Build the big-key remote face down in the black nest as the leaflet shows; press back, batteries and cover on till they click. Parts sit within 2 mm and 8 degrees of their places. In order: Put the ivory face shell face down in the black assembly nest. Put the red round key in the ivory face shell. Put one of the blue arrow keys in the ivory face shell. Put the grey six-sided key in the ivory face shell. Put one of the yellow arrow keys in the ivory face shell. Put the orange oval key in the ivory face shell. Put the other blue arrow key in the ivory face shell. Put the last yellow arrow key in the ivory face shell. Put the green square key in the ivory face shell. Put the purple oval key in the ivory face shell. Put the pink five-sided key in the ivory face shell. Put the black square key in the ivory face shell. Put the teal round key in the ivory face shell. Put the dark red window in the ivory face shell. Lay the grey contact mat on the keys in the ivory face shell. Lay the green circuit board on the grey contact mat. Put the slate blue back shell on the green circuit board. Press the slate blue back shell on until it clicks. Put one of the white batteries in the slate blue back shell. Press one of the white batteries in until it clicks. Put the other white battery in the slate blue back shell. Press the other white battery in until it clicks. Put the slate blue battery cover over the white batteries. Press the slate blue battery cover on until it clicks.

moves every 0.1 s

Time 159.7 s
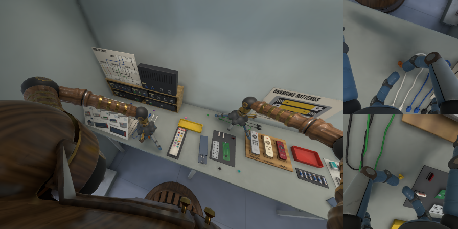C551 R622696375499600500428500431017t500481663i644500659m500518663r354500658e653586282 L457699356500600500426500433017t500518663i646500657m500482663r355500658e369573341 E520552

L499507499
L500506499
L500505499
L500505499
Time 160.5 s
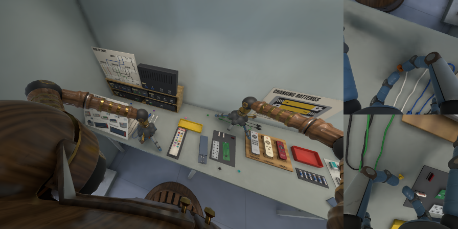C551 R622696375499600500428500431017t500481663i644500659m500518663r354500658e653586282 L456703356500600500426500433017t500518663i646500657m500482663r355500658e370576341 E520552

hold
Lt500497500m500503500
Lt500494500m500506500
hold
Lt500494499m500506499
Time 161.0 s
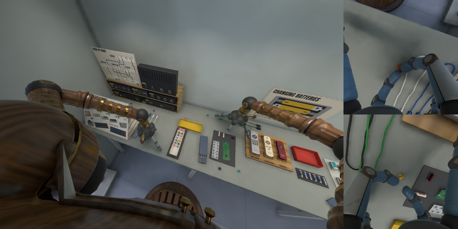C551 R622696375499600500428500431017t500481663i644500659m500518663r354500658e653586282 L456703356500600500426500433007t500513663i646500657m500487663r355500658e370576341 E520552

Lt500494499m500506499
Lt500495500m500506500
Lt500495500m500505500
Lt500499498i499500501m500503497
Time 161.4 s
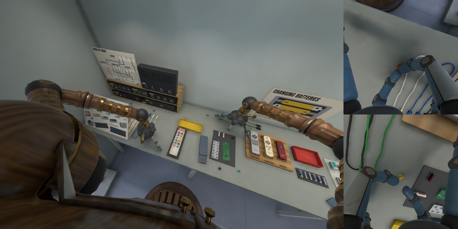C551 R622696375499600500428500431017t500481663i644500659m500518663r354500658e653586282 L456703356500600500426500433000t500509665i646500657m500490665r355500658e370576341 E520552

Lt500497496i493500506m500506494r507500505
Lr508500506
Lt500495497i492500506m500507496r508500506
Li492500506r508500506
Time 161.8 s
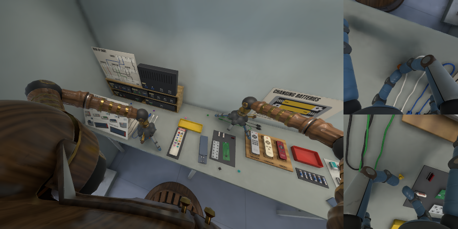C551 R622696375499600500428500431017t500481663i644500659m500518663r354500658e653586282 L456703356500600500426500433001t500510663i638500664m500490663r362500664e370576341 E520552

Li492500506r508500505
Li492500505r508500505
L500498499t500495496i492500505r508500505
L500496499i492500505
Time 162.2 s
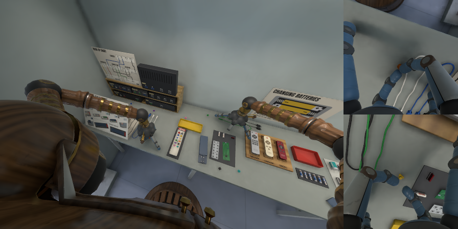C551 R622696375499600500428500431017t500481663i644500659m500518663r354500658e653586282 L456702356500600500426500433000t500510664i629500670m499490664r372500670e370576341 E520552

L500494499i492500505m501507495r505500503
L500492499r505500503
L501491499r505500503e501492503
L501490499e502492503
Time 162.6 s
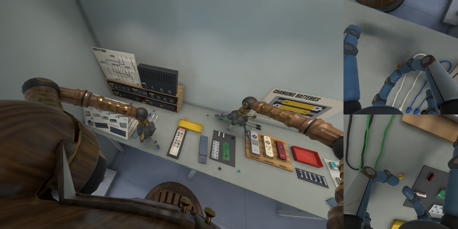C551 R622696375499600500428500431017t500481663i644500659m500518663r354500658e653587282 L457699356500600500426500433000t500510664i622500674m500490664r377500673e369574341 E520552

L501491499e500493502
L500492499e500496501
L500493499e500496501
L500494499e501496502
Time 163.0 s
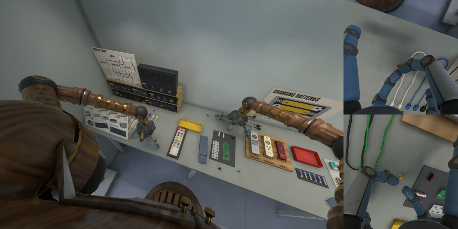C551 R622696375499600500428500431017t500481663i644500659m500518663r354500658e653587282 L456696356500600500426500433000t500510664i622500674m500490664r379500674e369571340 E520552

L500497498e501498502
Le501499502
hold
hold
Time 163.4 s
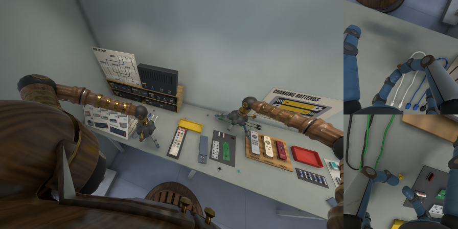C551 R622696375499600500428500431017t500481663i644500659m500518663r354500658e653586282 L456696356500600500426500433000t500510664i622500674m500490664r379500674e369570341 E520552

L508496497500498500500
L517492496500496500500
L526491495500495500500
L533492494500492500500
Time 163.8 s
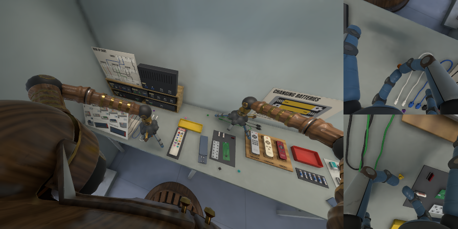C551 R622696375499600500428500431017t500481663i644500659m500518663r354500658e653586282 L465693355500600500430500428000t500510664i622500674m500490664r379500674e372572344 E520552

L538495493500489500500e527520520
L542498492500486500500e531524521
L544499492501485500500e533527520
L545499492501485500500e535528518
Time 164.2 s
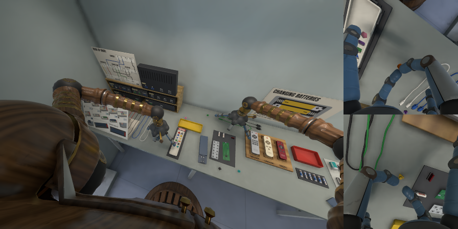C552 R622696375499600500428500431017t500481663i644500659m500518663r354500658e653586282 L483692352500600500447500415000t500510664i622500674m500490664r379500674e384582352 E520552

L545500492500485500500i499500500m499507494e537528517
L544500492500485500500e538527515
L542501492500485499500e536525513
L539500493501485499500
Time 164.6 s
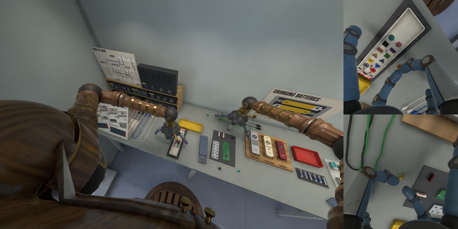C552 R622696375499600500428500431017t500481663i644500659m500518663r354500658e653586282 L502692349500600500469500405000t500510664i621500675m499490664r379500674e400593358 E520552

L534500494501485500500
L529501495500485500500
L523503496500488499500
L517504497501491499500
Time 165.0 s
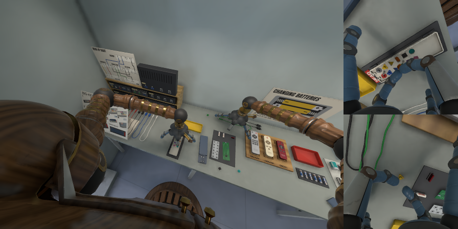C552 R622696375499600500428500431017t500481663i644500659m500518663r354500658e653586282 L514693347500600500489500401000t500510664i621500675m499490664r379500674e412602360 E520552

L510509498501495499500e512508500
L505514498
L501509499500500500500
hold
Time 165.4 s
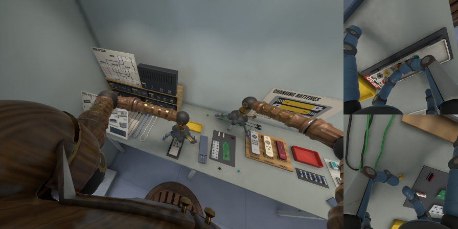C552 R622696375499600500428500431017t500481663i644500659m500518663r354500658e653586282 L516697347500600500492500400000t500510664i621500675m499490664r379500674e415606360 E520552

hold
L499500499
hold
hold
L500499500500503500500
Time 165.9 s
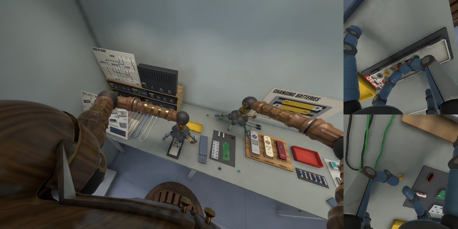C551 R622696375499600500428500431017t500481663i644500659m500518663r354500658e653586282 L516698347500600500492500400000t500510664i621500675m499490664r379500674e415606360 E520552

L500499500500506500500
L500500500500506499500
L500500500500505499500
L499500499
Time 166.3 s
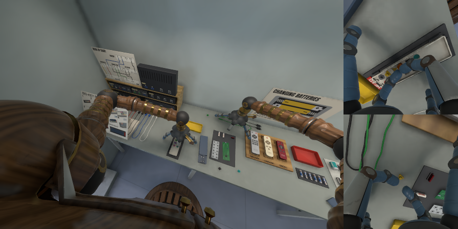C551 R622696375499600500428500431017t500481663i644500659m500518663r354500658e653586282 L517698347500600500483500401000t500510664i621500675m499490664r379500674e415604361 E520552

L499500499
L499501499
hold
L499501499
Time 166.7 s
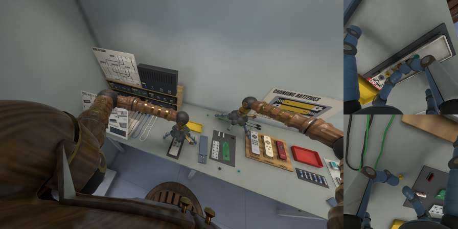C551 R622696375499600500428500431017t500481663i644500659m500518663r354500658e653586282 L516698347500600500483500401000t500510664i621500675m499490664r379500674e415605360 E520552

L499501499
L500502499m501507495
hold
L499501500
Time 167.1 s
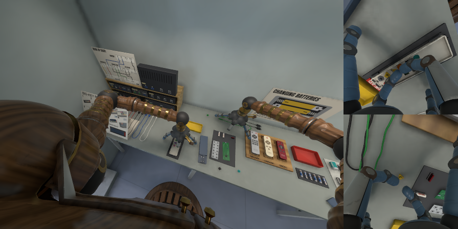C551 R622696375499600500428500431017t500481663i644500659m500518663r354500658e653586282 L516699347500600500483500401000t500510664i621500675m499490664r379500674e415605360 E520552

hold
hold
L500500499
hold
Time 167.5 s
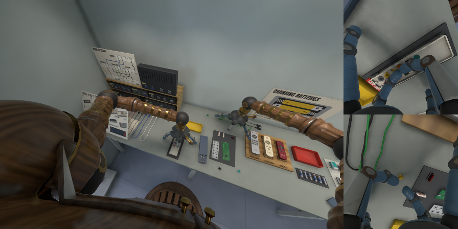C551 R622696375499600500428500431017t500481663i644500659m500518663r354500658e653586282 L516699347500600500483500401000t500509663i621500675m500490664r379500674e415605360 E520552

hold
hold
Lt500498498m501504497
Lt500500499m500501500
Lt500501500m500499500
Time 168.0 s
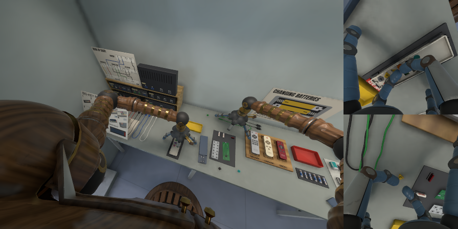C551 R622696375499600500428500431017t500481663i644500659m500518663r354500658e653586282 L516699347500600500483500401000t500510663i621500675m500490664r379500674e415605360 E520552

Lt500502500m500498500
Lt500503501m500497500
Lt500503500i509500495m500497500r491500495
Li516500491m500498499r485500491
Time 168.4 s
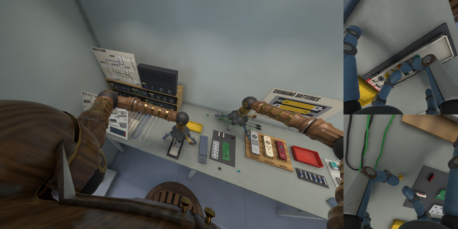C551 R622696375499600500428500431017t500481663i644500659m500518663r354500658e653586282 L516699347500600500483500401005t500513664i622500674m500487664r377500674e415605360 E520552

Li519500488r484500490
Li515500489r486500490
Li509500493r489500492
L499499499i506500494r492500494
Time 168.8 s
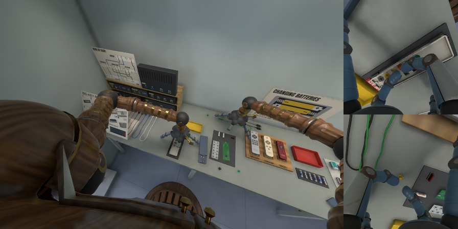C551 R622696375499600500428500431017t500481663i644500659m500518663r354500658e653586282 L516699347500600500483500401007t500513663i642500661m500487663r359500662e415605360 E520552

L499498499i504500496r495500496
L499495499
L500492499
L500489500
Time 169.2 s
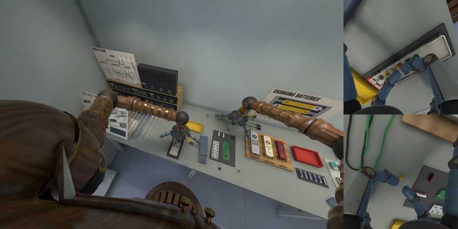C551 R622696375499600500428500431017t500481663i644500659m500518663r354500658e653586282 L516697347500600500483500401007t500513663i645500658m500486663r354500658e415605360 E520552

L500486500e502491504
L500488499
L500494499
hold
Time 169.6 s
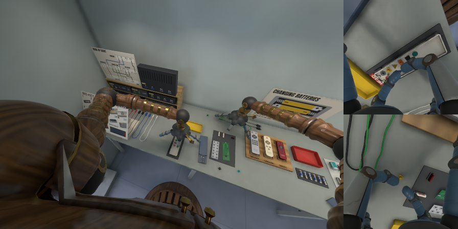C551 R622696375499600500428500431017t500481663i644500659m500518663r354500658e653586282 L517693347500600500483500401007t500513663i645500657m500486663r354500658e415602361 E520552

hold
hold
L494497507500502500500
L487495516500503500500
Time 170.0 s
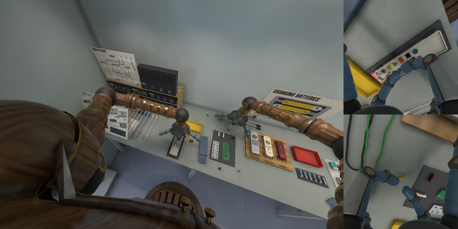C551 R622696375499600500428500431017t500481663i644500659m500518663r354500658e653586282 L515693349500600500481500402007t500513663i645500657m500486663r354500658e414601362 E520552

L481493525500504500500
L476492532500506500500
L471491536500507500500e477478498
L469492538500508500500e476477497
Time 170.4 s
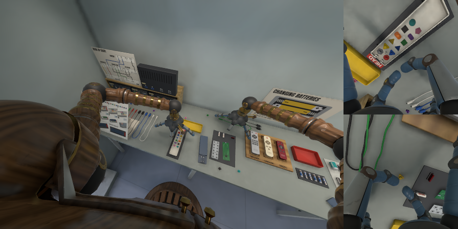C552 R622696375499600500428500431017t500481663i644500659m500518663r354500658e653586282 L504689364500600500472500404007t500513663i645500657m500486663r354500658e405594360 E520552

L467493539499509500500e476480494
L466493539499510499500e476483493
L466494539499510499500e478484493
L465494539499510499500e481486493
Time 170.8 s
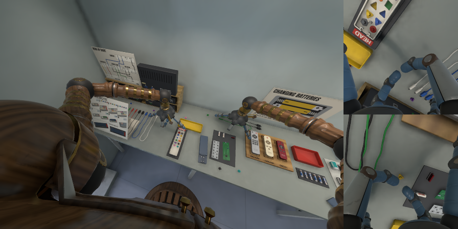C552 R622696375499600500428500431017t500481663i644500659m500518663r354500658e653586282 L490686381502600498457499410007t500513663i646500657m500486663r354500658e393585357 E520552

L464494539499510499500e483487492
L463496538500509499500e485490492
L463496535500509499500e487492493
L462496532499510499500e487494493
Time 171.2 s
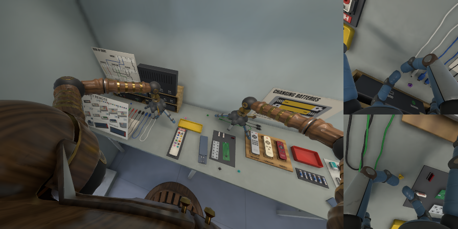C552 R622696375499600500428500431017t500481663i644500659m500518663r354500658e653586282 L473685398503600496444498417007t500513663i646500657m500486663r354500658e386580353 E520552

L460496529499510499500e488495492
L458497526500510499500e488497491
L457501523500509498500e489501491
L456505521498508498500e490505491
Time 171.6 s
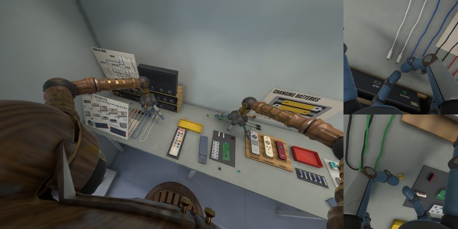C552 R622697375499600500428500431017t500481663i644500659m500518663r354500658e653587282 L455686409506600493432499426007t500513663i646500657m500486663r354500658e379579348 E520552

L454507520498508497500e492507492
L453510519498508497500e494509493
L453510518498508498500e497510495
L454510517499508498500e499510497
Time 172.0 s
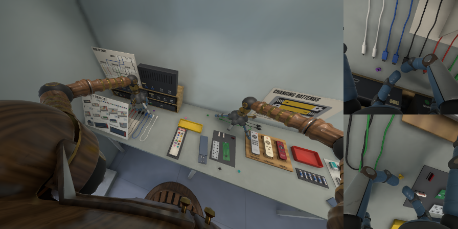C552 R622696375499600500428500431017t500481663i644500659m500518663r354500658e653586282 L434690418509599488423499436007t500513663i646500657m500486663r354500658e375582344 E520552

L459509515499506498500e502509499
L465508512499504499500
L474506509
L482504506500501501500
